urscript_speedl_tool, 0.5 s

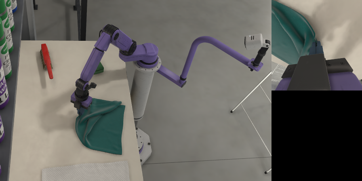R -73 1550 1114, 0 100 0, -91 0 42, 5. Camera 1597, 10 77 63, 99 -13 0

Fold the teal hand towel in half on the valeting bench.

speedl(in_tool([0.006, -0.191, -0.055, 0.01, 0.01, 0.29]), a=5)
rq_move(242)
